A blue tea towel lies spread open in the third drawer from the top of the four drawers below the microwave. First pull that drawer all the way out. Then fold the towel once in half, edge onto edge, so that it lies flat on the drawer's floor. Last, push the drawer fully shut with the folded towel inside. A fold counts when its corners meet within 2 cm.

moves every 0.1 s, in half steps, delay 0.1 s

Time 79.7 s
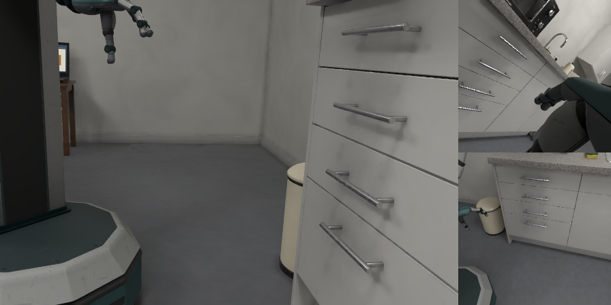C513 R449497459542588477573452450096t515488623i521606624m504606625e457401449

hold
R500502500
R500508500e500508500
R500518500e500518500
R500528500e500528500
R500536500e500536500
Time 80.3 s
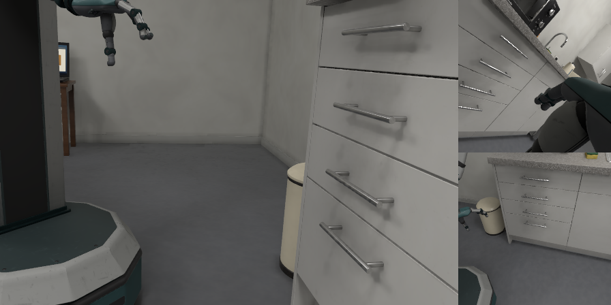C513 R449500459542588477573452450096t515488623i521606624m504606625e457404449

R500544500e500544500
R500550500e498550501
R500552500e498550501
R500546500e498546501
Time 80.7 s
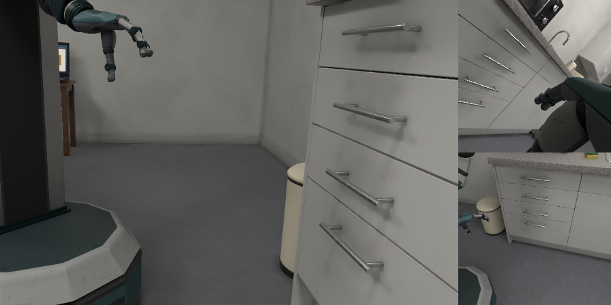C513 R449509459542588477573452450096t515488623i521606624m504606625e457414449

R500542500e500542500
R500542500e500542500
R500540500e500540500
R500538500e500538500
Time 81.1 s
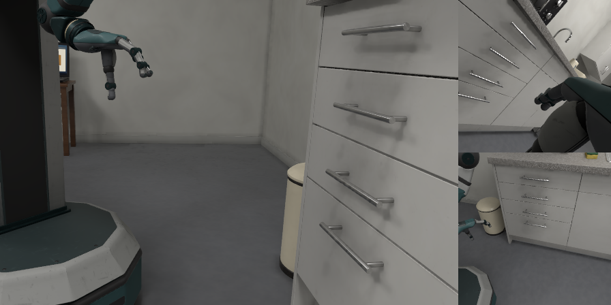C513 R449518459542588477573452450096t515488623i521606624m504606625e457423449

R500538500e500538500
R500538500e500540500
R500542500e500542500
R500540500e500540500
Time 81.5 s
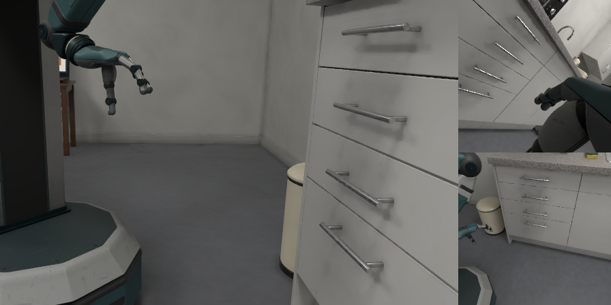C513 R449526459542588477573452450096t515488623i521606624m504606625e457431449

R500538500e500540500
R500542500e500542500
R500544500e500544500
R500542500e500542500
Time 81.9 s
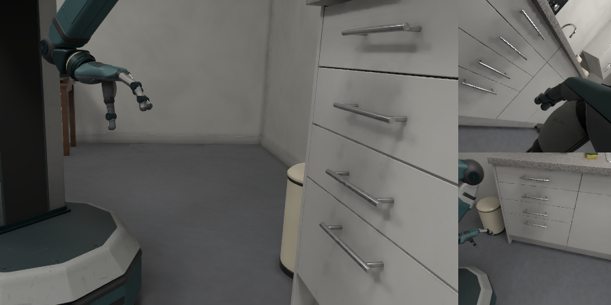C513 R449535459542588477573452450096t515488623i521606624m504606625e457439449

R500538500e500540500
R500542500e500542500
R500542500e500542500
R500542500e500542500
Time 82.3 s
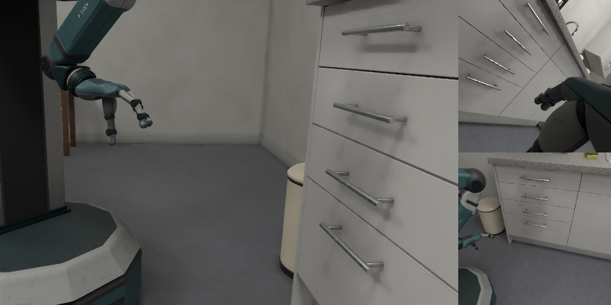C513 R449544459542588477573452450096t515488623i521606624m504606625e457448449

R500542500e500542500
R500542500e500542500
R500540500e500540500
R500538500e500540500
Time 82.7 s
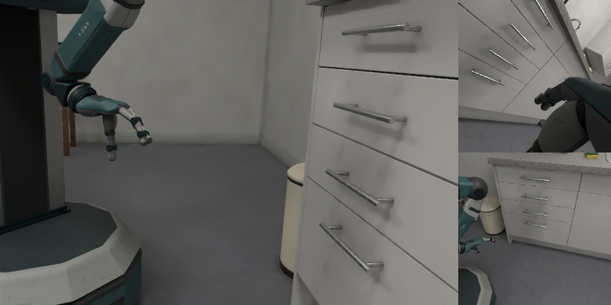C513 R449552459542588477573452450096t515488623i521606624m504606625e457456449

R500540500e500542500
R500544500e500544500
R500544500e500542500
R500540500e500540500
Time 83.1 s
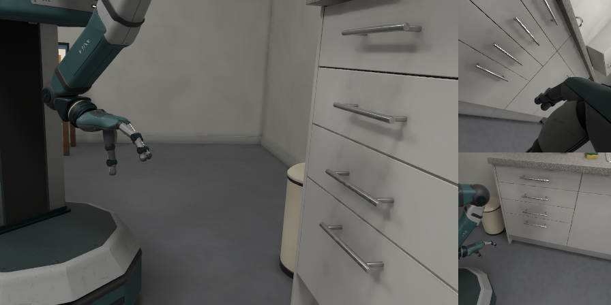C513 R449561459542588477573452450096t515488623i521606624m504606625e457465449

R500532500e502534499
R500524500e501526497
R500514500e502516499
hold
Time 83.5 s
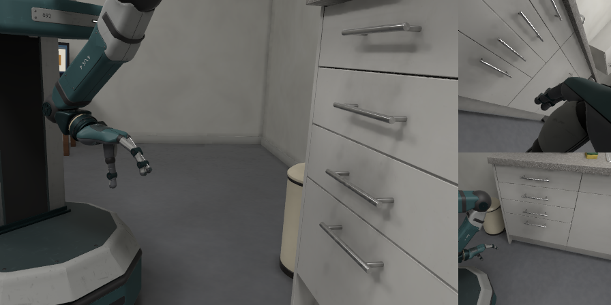C513 R449567459542588477573452450096t515488623i521606624m504606625e457471449

hold
hold
hold
hold
R509500496507504497500t500508501i500493501m500492500
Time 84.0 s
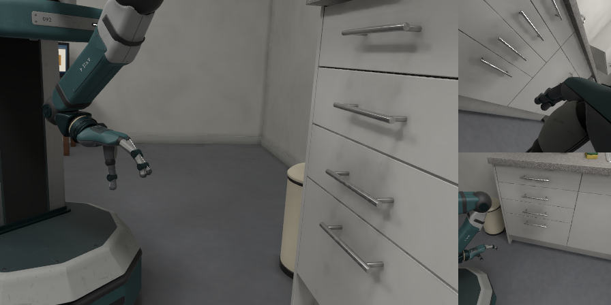C513 R449567459542588477573452450096t515488623i521606624m504606625e457471449

R522496491517508493500t500512501i500488501m500488500
R534494489525510492500t500513501i500486501m500488500
R540492487529512491500t500512500i500489500m500488500
R545492485532516490500t500512500i500489500m500488500
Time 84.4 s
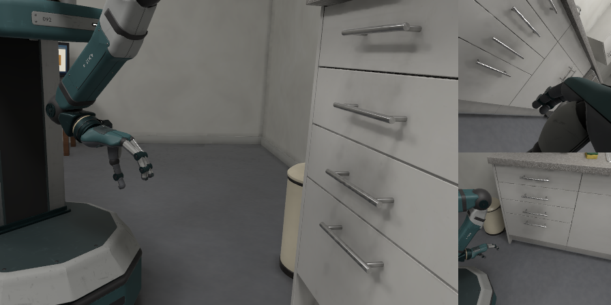C513 R454566458544588486568456441077t515501624i521592626m504594625e458464449

R545492485534516489500t500512500i500489500m500488500
R545492485534516489500t500511500i500489500m500488500
R545492485532516490500t500508500i500496500m500498500
R547494484532518490500t500502500i500496500m500496500
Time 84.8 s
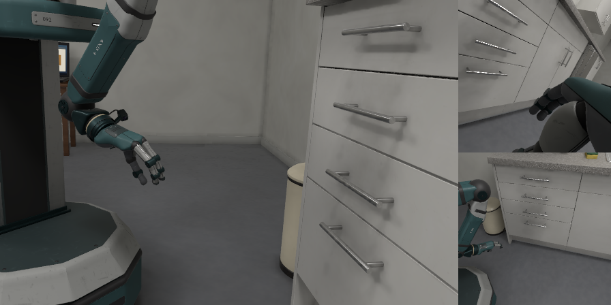C513 R464565455551586501557468424049t515515624i521578626m504579625e460454449

R547494484532518490500t500501500i500497500
R545494485532518490500t501513498i500488498m500493499
R546492486533518491500t500500499i500499500m500499500
R546492486533518491500t500498500i500503500
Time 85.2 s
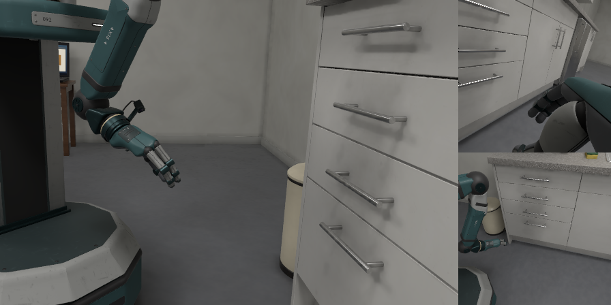C513 R474563453558580514544483412036t516522624i521571625m504575625e461447451

R546494486531520492500
R545494485531520492500t500498501
R545494485531520492500
R546494486531520492500
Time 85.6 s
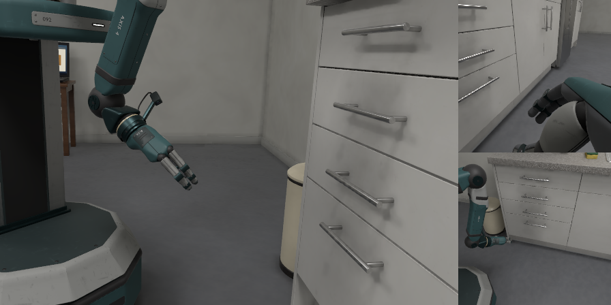C513 R484562450565572523531502405044t515517624i521576625m504577625e461440452

R548494486531522492500
R548492486531522492500
R546494486530522495500
R546494486530522495500
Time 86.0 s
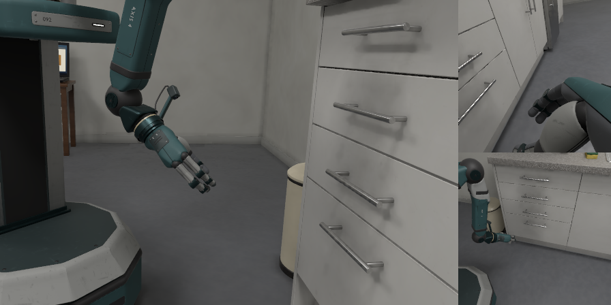C513 R494560448573562528517523404044t515517625i521576625m504577625e462436455

R546494486530522495500
R546492486530524495500
R546494486530524495500
R549494488530524495500
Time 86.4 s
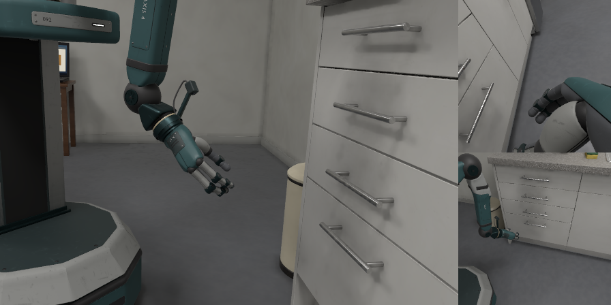C513 R504559446580553528503543410044t515517625i521576625m504577625e462432457

R549492488528524495500
R547492488528524495500
R547494488529526497500
R549494488529526497500
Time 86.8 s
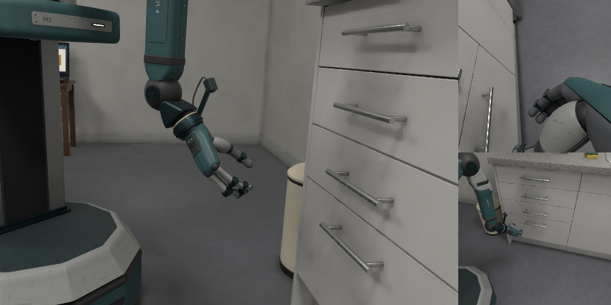C513 R514557443586545524490561421044t515517625i521576625m504577625e463430459

R549492488527526498500
R547492488527526498500
R548492490527526498500
R548492490527528498500
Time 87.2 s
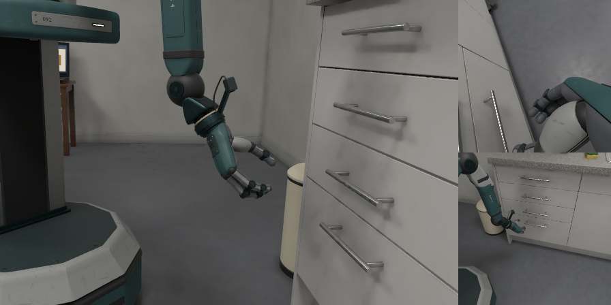C513 R524555441591539516478575438044t515517625i521576625m504577625e463429461

R550492489527528498500
R550492489525528499500
R550492489525528499500
R550492489525530499500
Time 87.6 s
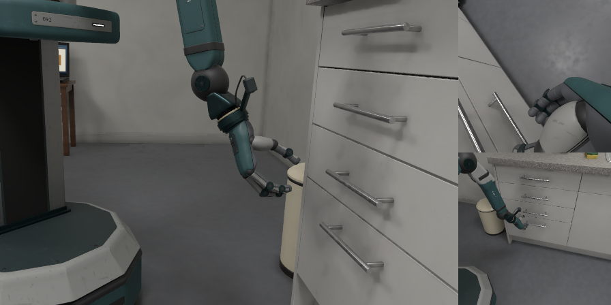C513 R535554438593536504469586459044t515517625i521576625m504577625e464429463

R548492492523530500500
R544492492522526500500
R538492492518522502500
R522496496511514500500
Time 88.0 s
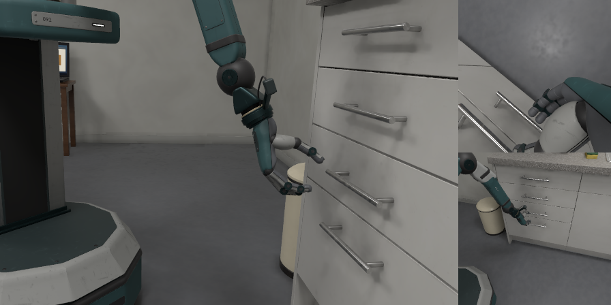C513 R544552436593536491463591480044t515517625i521576625m504577625e465431465

hold
R500500500
hold
R504502499t500506500i500495500m500495500
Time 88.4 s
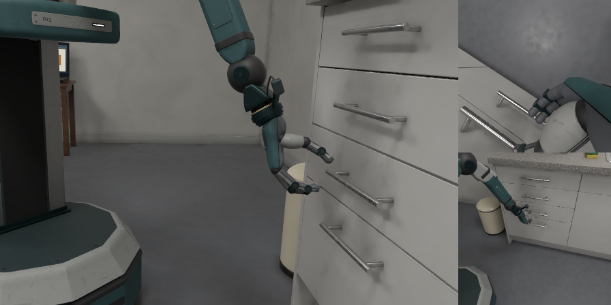C513 R546552435593536489462591485044t515517625i521576625m504577625e465432465

R525510497
R547520495500498500500t500506500i500495500m500495500
R565526492t500505500i500495500m500495500
R569526490500498500500t500505500i500495500m500495500
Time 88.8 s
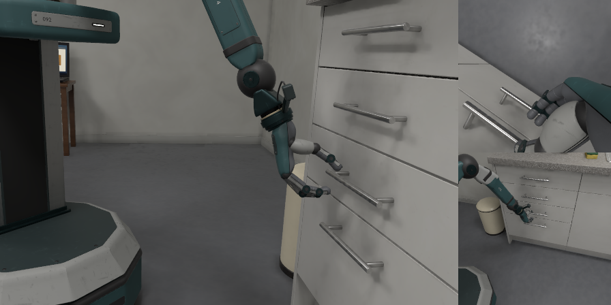C513 R554555434593536490463591484031t515524625i521570625m504571625e467440465

R559522492500498500500t500505500i500495500m500495500
R545518493t500505500i500495500m500495500
R524510495t500505500i500495500m500495500
Rt500505500i500495500m500495500
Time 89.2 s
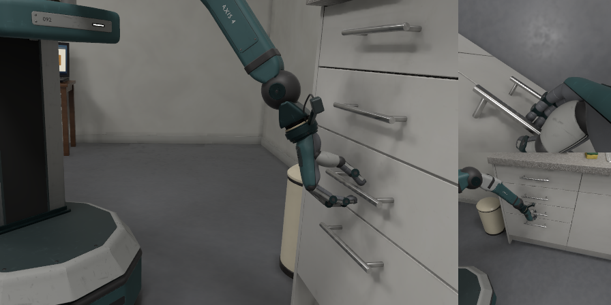C513 R564559433593537491462591484019t516530625i521564625m504564625e468451466

Rt500505500i500495500m500495500
R500498500t499505500i500495500m500495500
Rt499505500i500495500m500495500
Rt500505500i500494500m500494500
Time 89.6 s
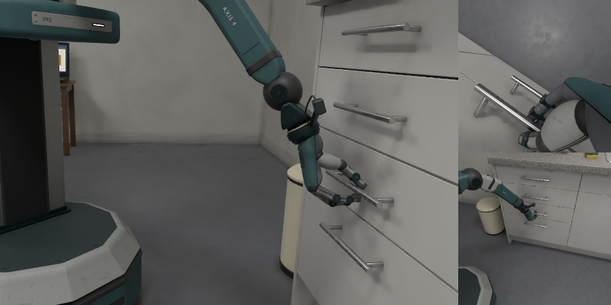C513 R564559433593536490463591484007t515536625i521558626m504558626e468451466

Rt500506500i500494500m500494500
Rt500506500i500494500m500494500
Rt500505498i500497499m500499499
R497502499t502515493i499492495m500498497
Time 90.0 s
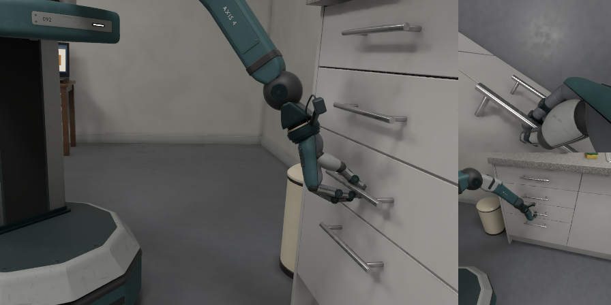C513 R564559433593536490463591484000t515539625i521553626m504552625e468451466

R486502497501500502500t504527486i499485491m500494495
R470502494502502506500t505532482i498482489m501492495
R449502490504504509500t505530484i497483491
R427502483504506511500i495484492
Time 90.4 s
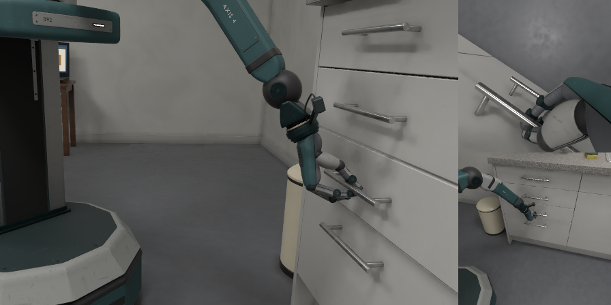C513 R561559432592539490460590485000t515543623i523550623m505548622e467448465

R407504480505508513500
R400504479503506514500i498483491
R398504480502502516500
R393504479501498519500
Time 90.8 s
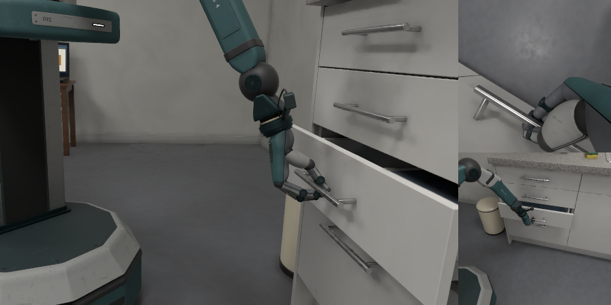C513 R542559428587547487451587489000t514544623i520550624m505548622e465436461

R393504477502496521500
R392504475502494521500
R390502476501492519500
R392502475501492519500
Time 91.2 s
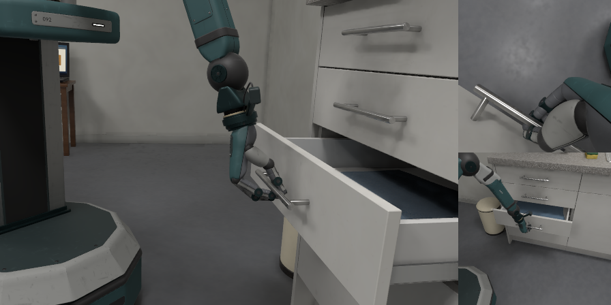C513 R521559424581559491441579487000t514544623i520550624m505548622e460427455

R392502475503494518500
R393502477503494518500
R393502477504492516500
R392502475504492516500
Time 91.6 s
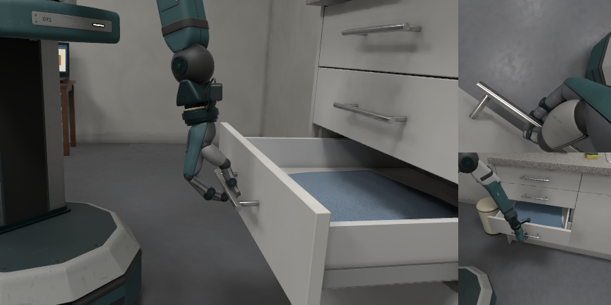C513 R499559419573568496433572485000t514544623i520550624m505548622e453421448

R392502475506492515500
R392502475506492515500
R392502475508492514500
R392502475508492514500
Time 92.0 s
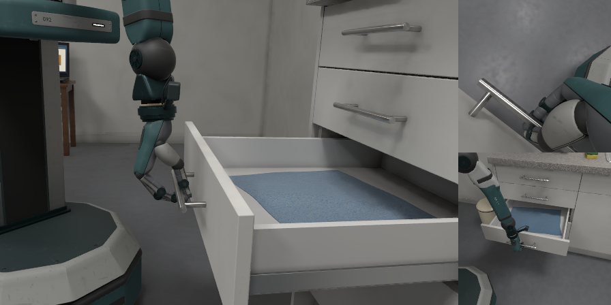C513 R478560415566575503426566483000t514544623i520550624m505548622e445417440

R394500477507492512500
R399500477508492510500
R408500480507492508500
R422500481507494506500
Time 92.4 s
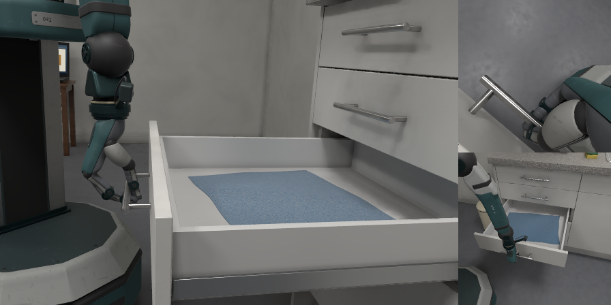C513 R458560411560579510423561482000t514544623i520550624m505548622e435415431

R439500487
R455500489503498501500
R464500490503498501500
R469500493
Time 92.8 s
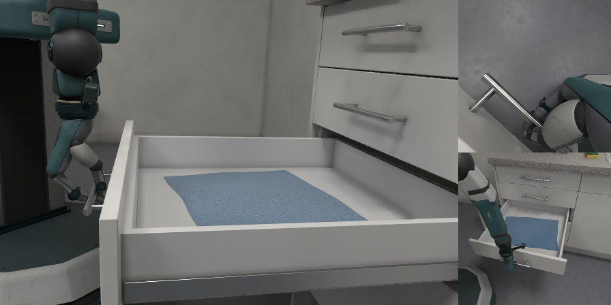C513 R448560409559580513422560482000t514544623i520550624m505548622e428414427

R481500495
Rt506530484
hold
R489500498500500500500
hold
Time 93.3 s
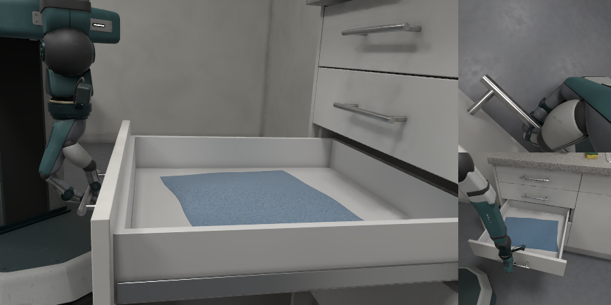C513 R447560409559580513422560482000t514541623i520548623m505547621e428414427

Rt504524489i500488494m500497499
R493498498t501509497i500496499m500499500
R496498500500498500500t501500500i500502500m500502500
R498498501t500499499i502504500m500504500
R496496500500500500500t500497499i501506500m500506500
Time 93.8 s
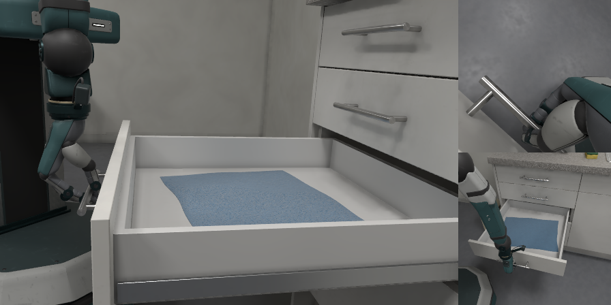C513 R446560409559580514422560481000t514538624i519549623m505548622e427414427

R486482497500504500500t501485500i501514502m500514502
R478464493t502472499i501523502m500525503
R481436490500498500500t502471499i501524502m499521503
R490412487503488501500t501487500i501517501m499517502
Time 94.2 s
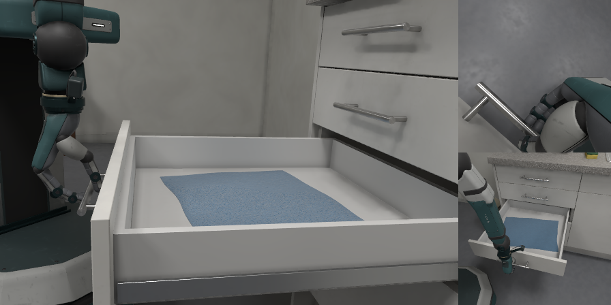C513 R443555408559580513422560483034t515518624i521568625m505568624e423408428

R505398485503476503500t500499500
R516398487504468500500t500505501m500505500
R526416496500464500500m500502500
R533442507497462499500
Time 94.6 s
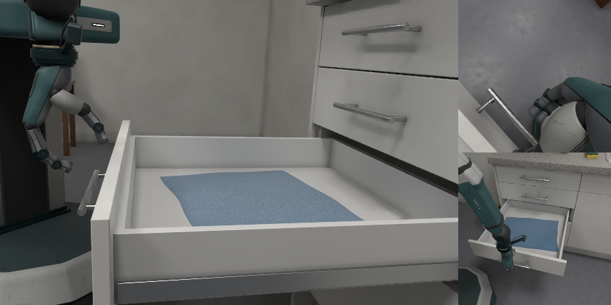C513 R445535405555580524426560470052t515512624i521580626m504579625e418393437

R537468518495460498500
R539484523492460497500
R541494527492462495500
R542496526490462495500
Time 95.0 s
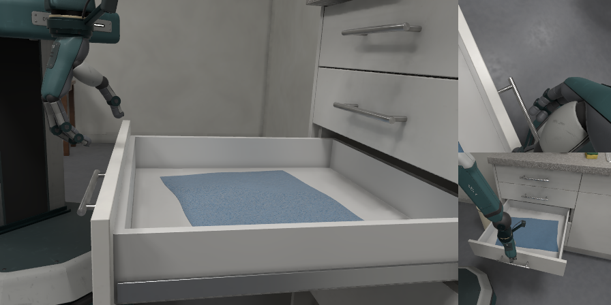C513 R452529410548580535439560449051t515513624i521580626m504580625e421390442

R543496528489462494500
R541496529489462494500
R541496529490464495500
R541496529490464495500
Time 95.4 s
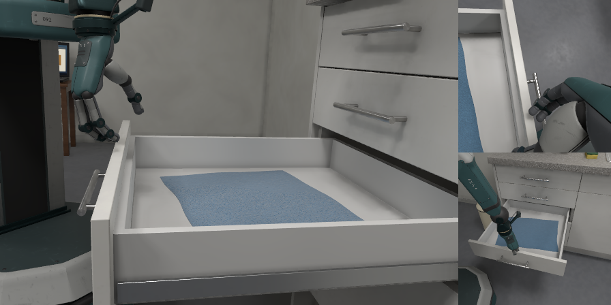C513 R460528416541581541457557430051t515513624i521580626m504580625e425389446

R539498530490462495500
R538500530488462496500
R534502532488462496500
R531504531487464494500
